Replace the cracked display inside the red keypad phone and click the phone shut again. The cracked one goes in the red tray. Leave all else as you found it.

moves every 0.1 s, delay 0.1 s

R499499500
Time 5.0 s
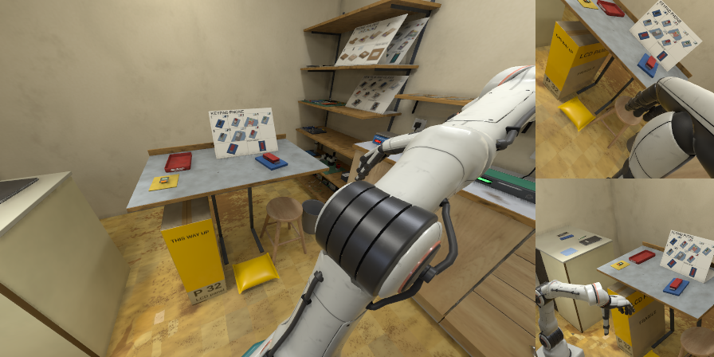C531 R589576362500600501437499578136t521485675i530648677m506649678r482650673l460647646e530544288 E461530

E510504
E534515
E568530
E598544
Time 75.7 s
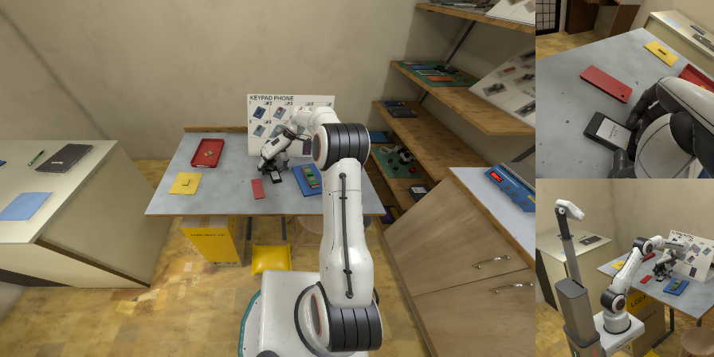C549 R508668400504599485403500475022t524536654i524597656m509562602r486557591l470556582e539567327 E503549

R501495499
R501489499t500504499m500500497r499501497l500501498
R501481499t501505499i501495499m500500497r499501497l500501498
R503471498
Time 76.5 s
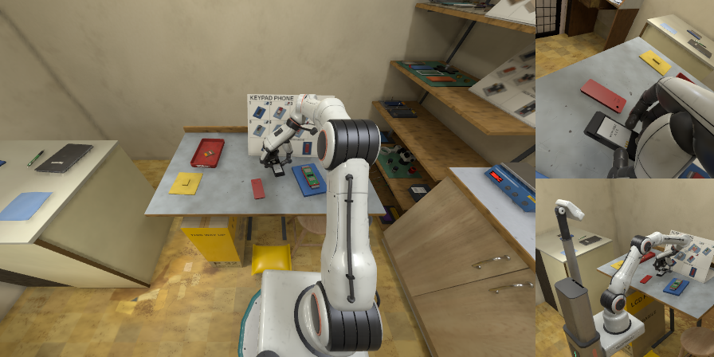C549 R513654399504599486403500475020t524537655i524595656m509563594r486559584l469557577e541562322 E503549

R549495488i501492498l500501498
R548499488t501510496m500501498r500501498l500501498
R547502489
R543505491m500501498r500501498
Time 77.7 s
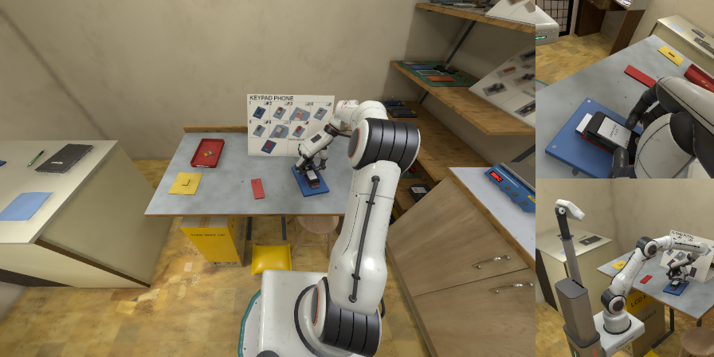C549 R549657391504599485403500475020t524538655i524595656m509564589r486560580l469559573e555561319 E503549

R500499499
hold
hold
hold
R501500499500500504500
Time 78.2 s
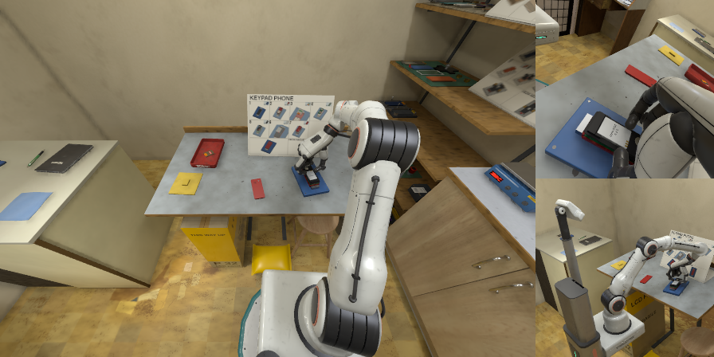C549 R549658391504599485403500475020t524538655i524595656m509564589r486560580l469559573e555561319 E503549

R502502499499500507500
R502505499499500505500
R500506498
R500503498
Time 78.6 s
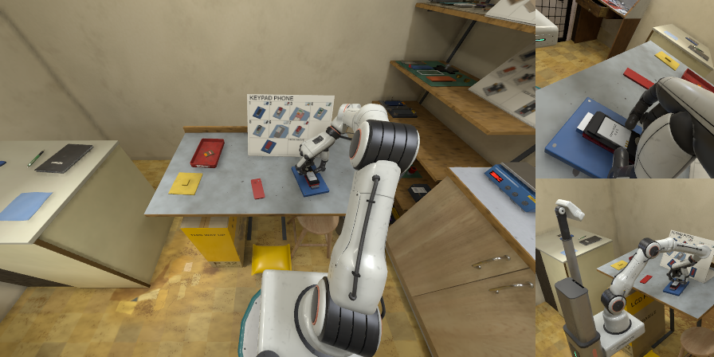C549 R549659391497599484403493475020t524538655i524595656m509564589r486560580l469559573e557563320 E503549

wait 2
R500500499t501512496i502489496
R500499499t501511496m500500501r499500500
R499499498t500504499i500496499m500500501r499500500
Rt500499500i500501500m500500499r501500500
R499499498t500499500i500502500m500500499r501500500
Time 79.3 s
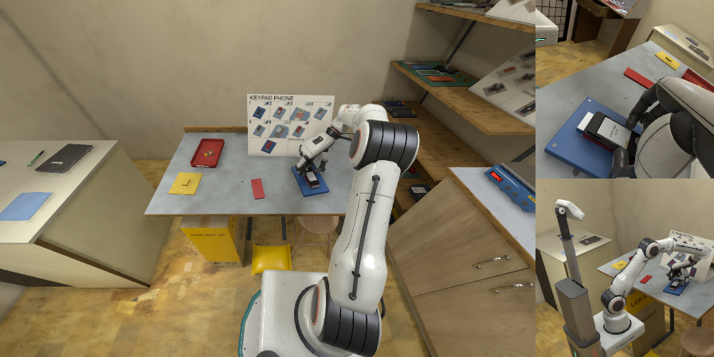C549 R549659391497599484403493475020t524538655i524595656m509564590r485560580l469559573e557563321 E503549

R499499498t500498500i500503500
Rt500497500i500503500
Rt499495501i499505500m500499503r499499502l500499502
Rt500496500i499505500m500499508r499500505l500500504
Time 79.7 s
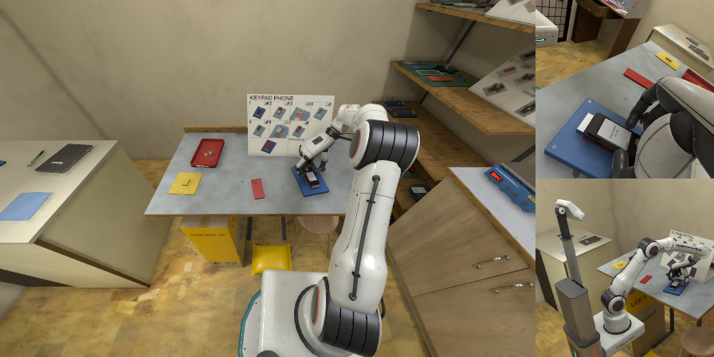C549 R549659391497599484403493475024t524536655i524598656m509564589r487560580l469559573e557563320 E503549

Ri500503500m500499508r499499505l501497507
Rm500500509r500498509l501499504
Ri500499500m500499508r500498507l501497505
Rm500499507r500499506l501498504
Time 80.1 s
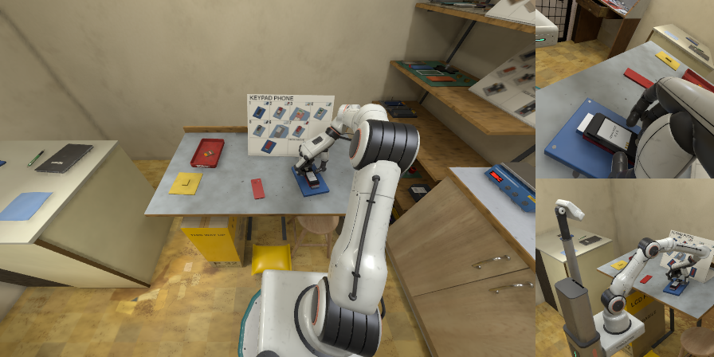C549 R549659391497599484403493475029t524532655i524602656m509563598r486559586l469557579e557563320 E503549

R501498499r500500503l501498504
R501496499r500500502l501500503
R500490499
R495484498
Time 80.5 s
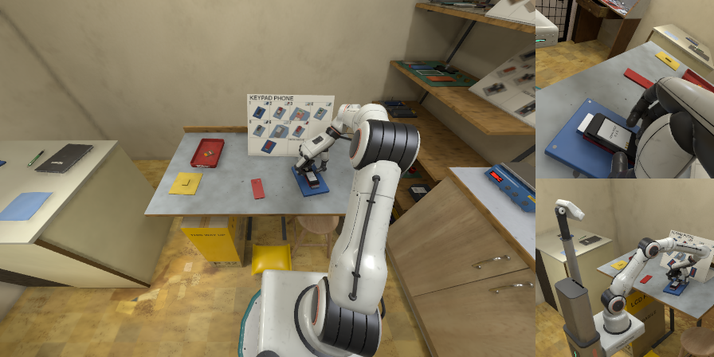C549 R549659391497599484403493475029t524532655i523601656m509562605r486558593l470555583e557562320 E503549

R481482494499500500500
R466485490499500499500
R455491488499500498500r500500501
R450495486499500498500
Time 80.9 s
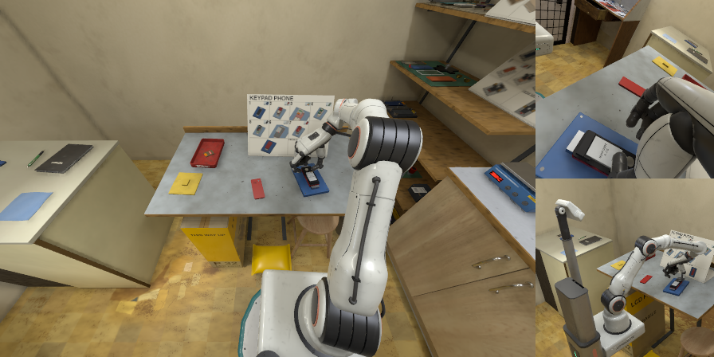C549 R541652389498599483403494476029t524532655i523601656m509562605r486558593l470555584e553558317 E503549

R447498485499500499500
R447499484499501499500
R448499483498501499500
R450499483499501499500
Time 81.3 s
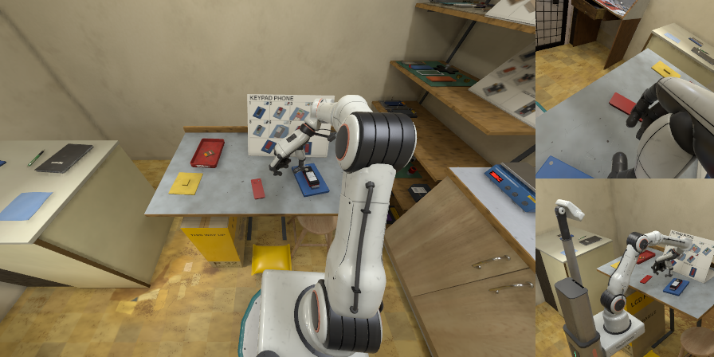C549 R519651383502598481403497476029t524532655i523601656m509562605r486558594l470555584e544553311 E503549

R450502484499501499500
R452506486499501499500
R460516489
R472523492
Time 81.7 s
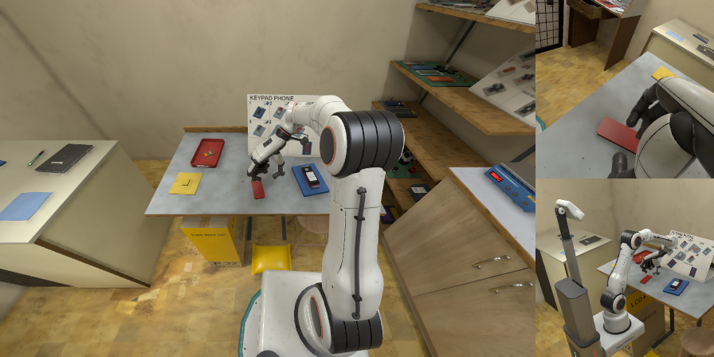C549 R497653376505597478403500477029t524532655i523601656m509562605r486558594l470555584e535551308 E503549

R486524496500500501500
R497519498
R501512499
R502507499501501501500
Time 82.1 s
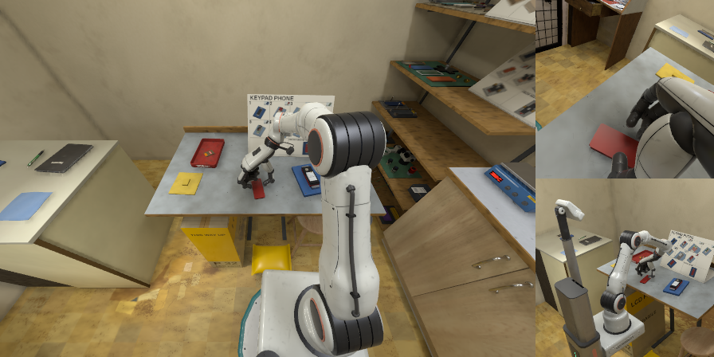C549 R489662374506597477403500477029t524532655i523601656m509562605r486558594l470555584e532553311 E503549

hold
R501501499
hold
hold
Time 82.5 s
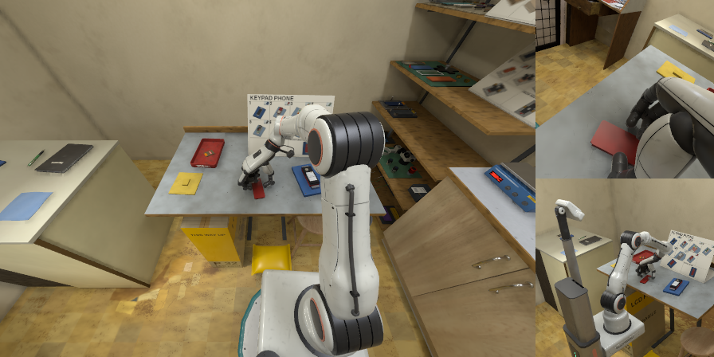C549 R489664374505597478403500478029t524532655i523601656m509562605r486558594l470555584e532553311 E503549

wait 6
R502499500
hold
R501499499
hold
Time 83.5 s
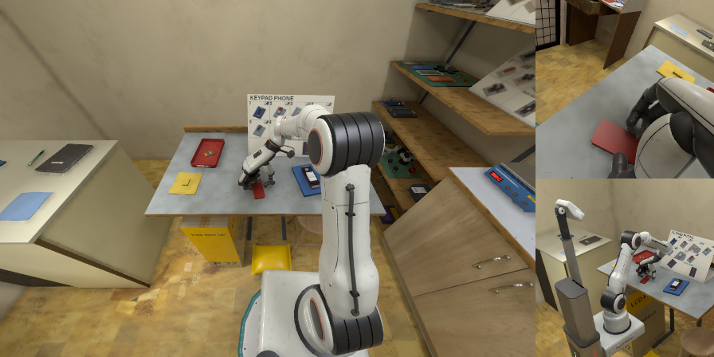C549 R490665374505597478403500478029t524532655i523601656m509562605r486558594l470555584e532553311 E503549

hold
R500502499500501500500
R500504500500502500500
R501505499
R501503499
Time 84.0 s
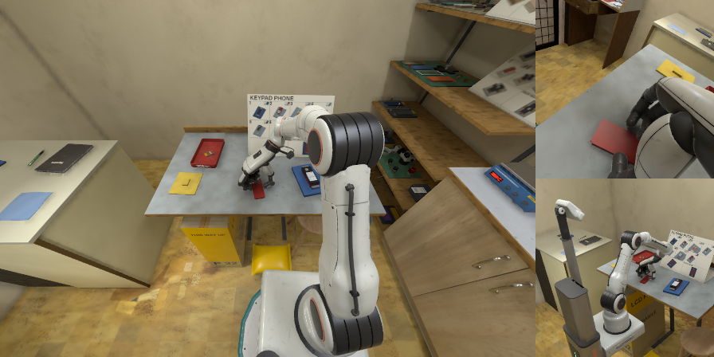C549 R489666374505597478402500479029t524532655i523601656m509562605r486558594l470555584e532553312 E503549

hold
hold
Rt500506500i500497500
Rt500508500i500495500
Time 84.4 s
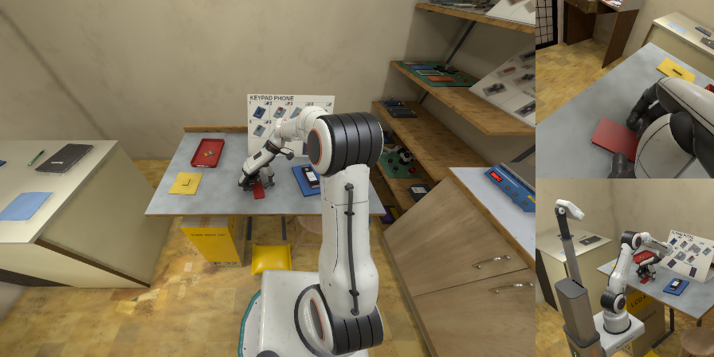C549 R490667374504597478402500479028t524532655i523601656m509562605r486558594l470555584e532554312 E503549

hold
Rt500501500i500499500
Rt500502498i501496498m500500499r500500499l500500499
Rt500505497i501493497m500500496r500500496l500500497
Rt501508497i502491497m500500495l501500496
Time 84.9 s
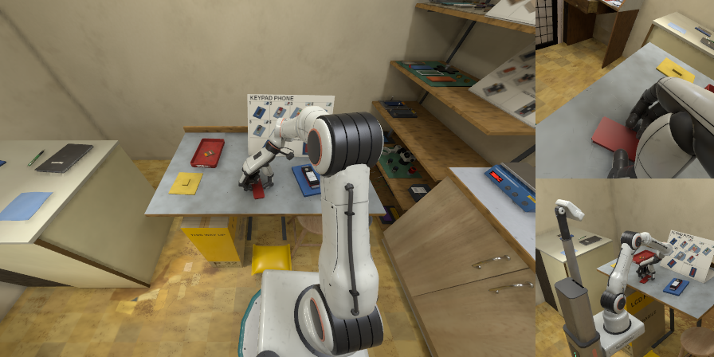C549 R490667374504597478402500479023t524536655i524598657m509562605r486558594l470555584e532554312 E503549

Rm500500495r500500496l501501496
Rt501509497m500500495r500500496l501501496
Ri501491497m500500496r500500496
Rm500500496r500501496l500501497
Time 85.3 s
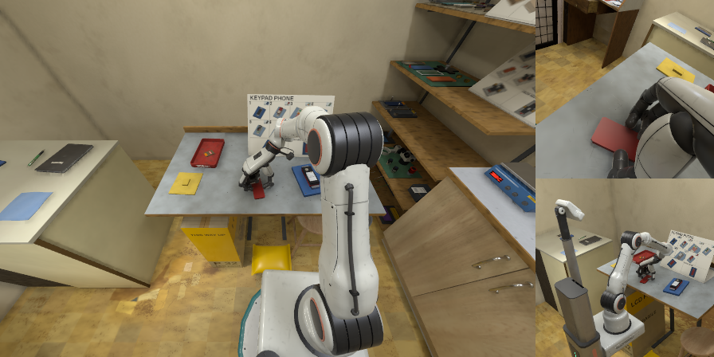C549 R490667374504597478402500479023t524536655i524598656m509562599r486557589l470556580e532554312 E503549

Rm500500496r500501496l500501497
R501497499
R500494499m500500496r500501496l500501497
R501487499
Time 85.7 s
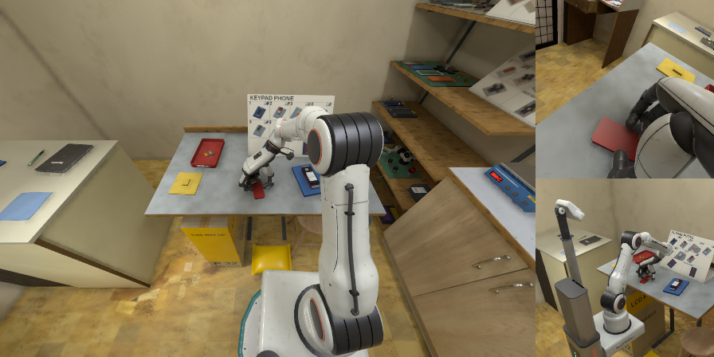C549 R490666374504597478402500479023t524536655i524598656m509562593r486558584l470558576e532554312 E503549

R502479499m500501497r499501497l500501497
R509471501
R518468502m500502498r499502498l500501499
R532475506
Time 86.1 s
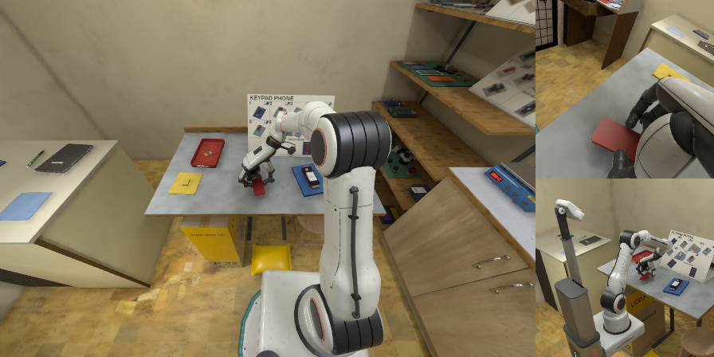C549 R491658374504598478402500479023t524536655i524598656m509563590r486559581l469559573e533551308 E503549

R544486509
R552494512499499500500
R554498512
R554500511
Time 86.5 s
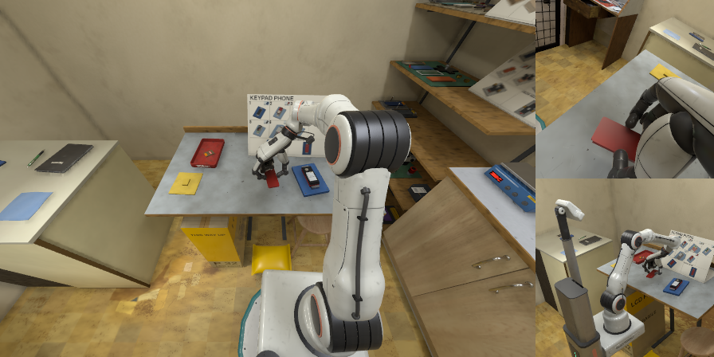C549 R507651378504598479402499479024t524536655i524598656m509564589r485560580l469559572e539551308 E503549

R554500510499499499500
R554500510
R551501509
R546502508
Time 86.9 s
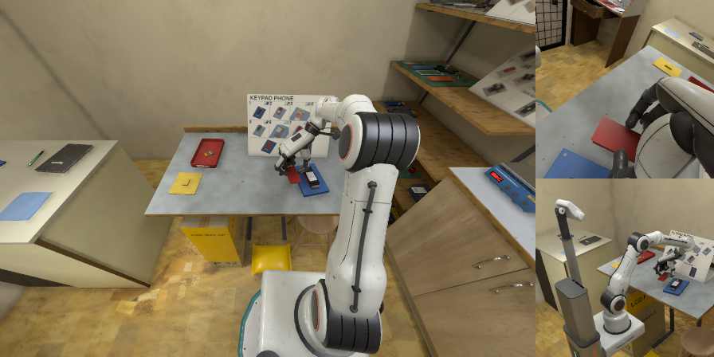C549 R530651383503598479402498478024t524536655i524598656m509564589r485560580l469559572e547554313 E503549

R540503507
R530505506
R520507504500499499500
R510507501
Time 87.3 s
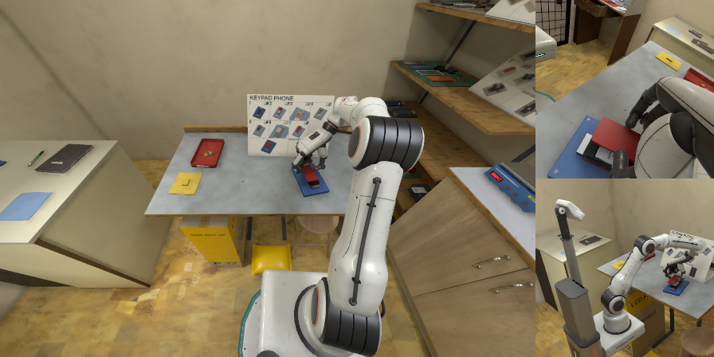C549 R547652387503598478402498478024t524536655i524598656m509564589r485560580l469559572e554559317 E503549

R503505500
R500503499
R500501499500500499500
hold
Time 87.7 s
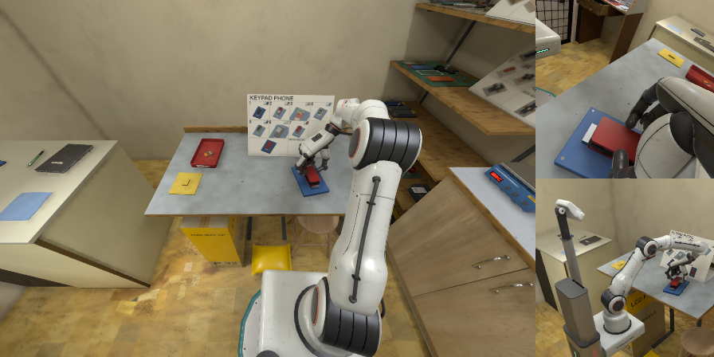C549 R550654387504598478403499477024t524536655i524598656m509564589r485560580l469559572e555560318 E503549

hold
hold
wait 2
R501501499500499500500
R501503499
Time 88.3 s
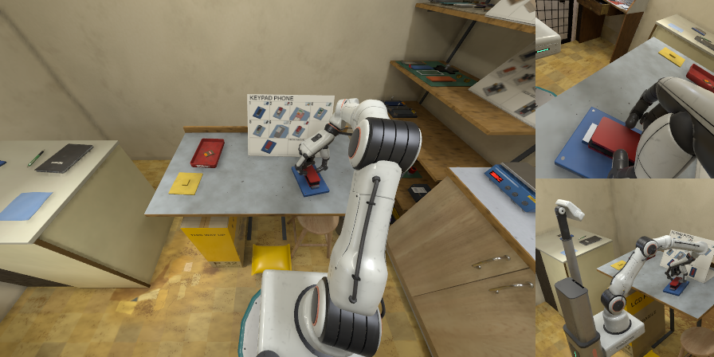C549 R550655387505597478403500477024t524536655i524598656m509564589r485560580l469559572e555560318 E503549

R501505499
R501504498
R500502498
R500500499
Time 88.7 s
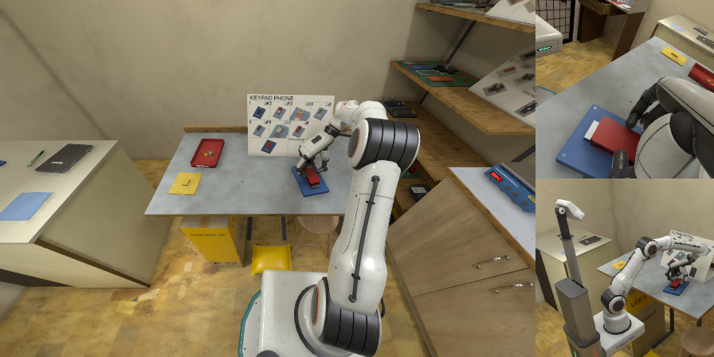C549 R550657387505597478403500476024t524536655i524598656m509564589r485560580l469559572e555561319 E503549

hold
hold
hold
R500501499
R500503499
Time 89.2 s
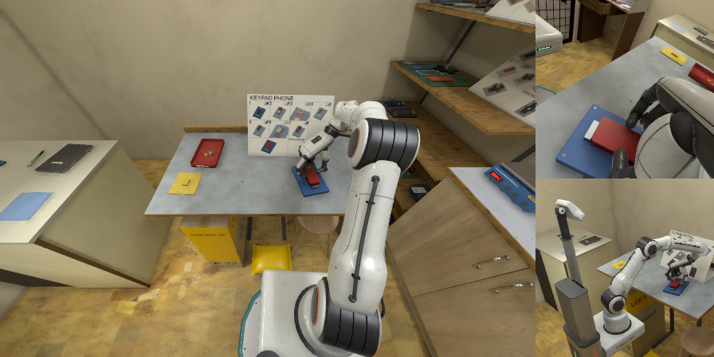C549 R550657387505597478403500476024t524536655i524598656m509564589r485560580l469559572e555561319 E503549

R500503499
R500503499
hold
hold
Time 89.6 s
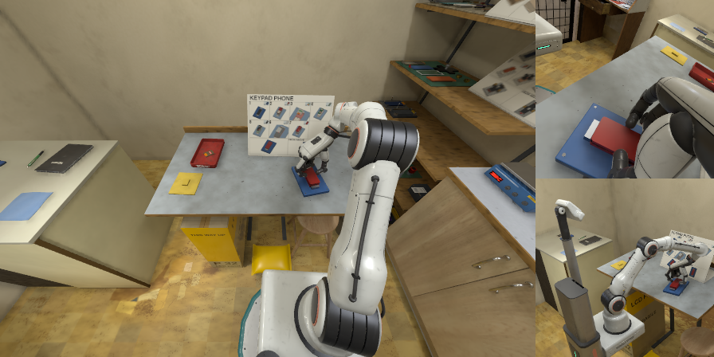C549 R550658387505597478403500476024t524536655i524598656m509564589r485560580l469559572e555561320 E503549

hold
R500501499t500505499i500495499
R500500498t499500500i500499500
Rt500499500i500501500
Rt500498500i500502500
Rt500497500i500503500
R501497499i500503500
R501491499m500498507r500500504l501498505
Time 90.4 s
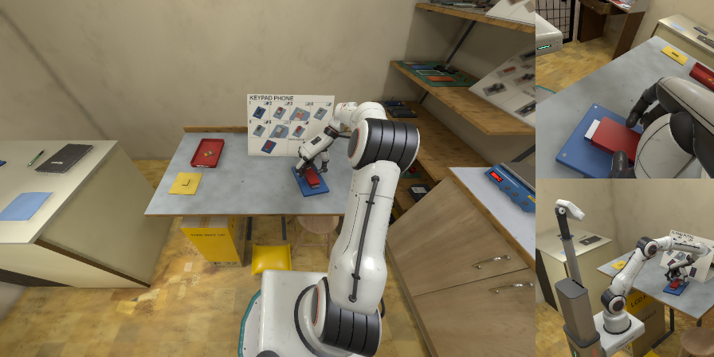C549 R550658387505597478403500476028t524533655i524600656m509564589r485560580l469559572e555561319 E503549

R500483498t499499501i499501501m500497510r500498505l500498504
R499474496502500500500t495494510i497506510m500498512r500497510l501497508
R499465493504500501500t497491518i498511521m500500509l500499505
R500459486506500502500t499488518i499510517m499501506r500500505l500500504
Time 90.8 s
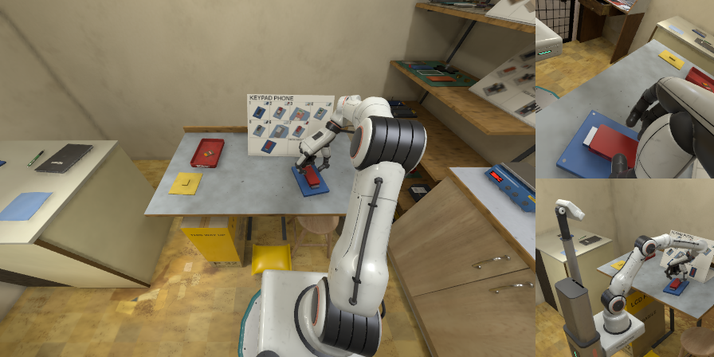C549 R550649386505598481403500476033t521529661i522605663m509561600r486558588l469556579e555558316 E503549

R500456480508501502500t503491511m499500504r500500503l501500502
R499460476508501502500t501495504i500504502r500500503l501500502
R498469475506500502500t502498501m500500501l501500502
R499480480503500501500t502498501r500500502l500500502
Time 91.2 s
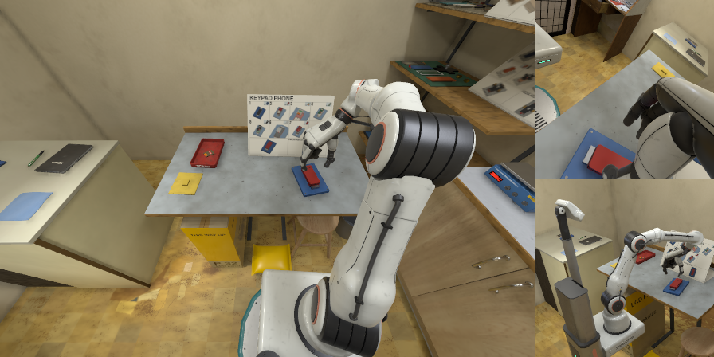C549 R550632379502600493403500477049t522518676i521615677m508561605r486557592l470556582e552547301 E503549

R499487485501500501500t500497501l500499502
R500494492500500501500t498498501
R500498497
Rt499500500
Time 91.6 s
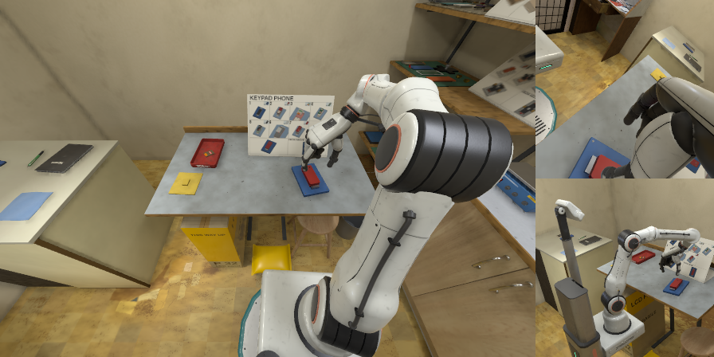C549 R549627374501600496403500477053t522515677i521617678m508562605r486557594l469555584e551543292 E503549

R500500499
hold
hold
hold
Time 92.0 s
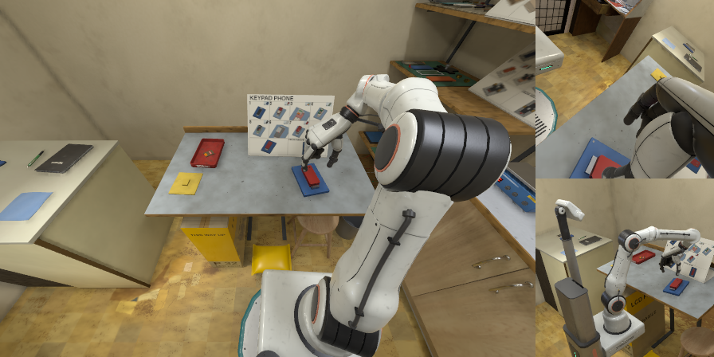C549 R549628374501600495403499477052t522516677i521617678m508562605r486557594l469555585e551543293 E503549

hold
hold
hold
hold
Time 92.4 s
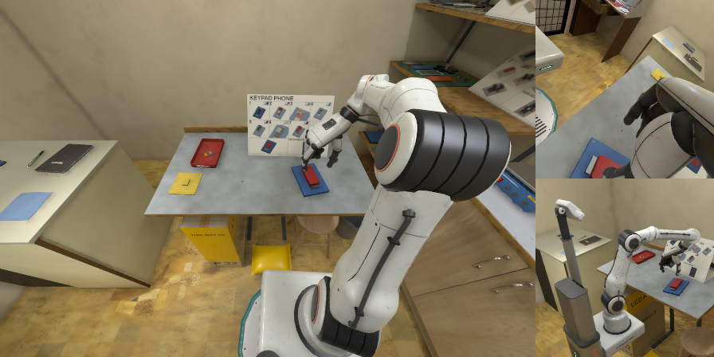C549 R549628374501600495403499477052t522516677i521617678m508562605r486557594l469555585e551543293 E503549

hold
hold
hold
hold
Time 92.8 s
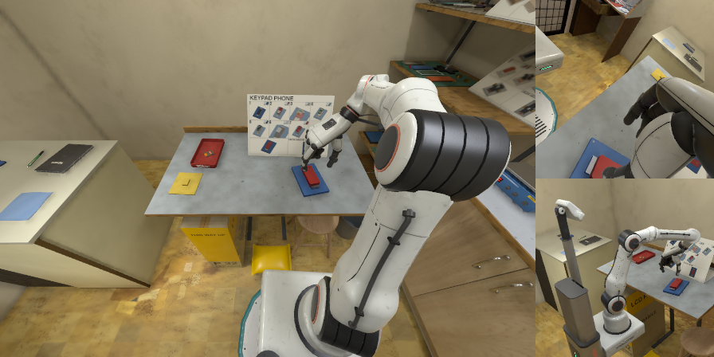C549 R549628374501600495403499477052t522516677i521617678m508562605r486557594l469555585e551543293 E503549

done
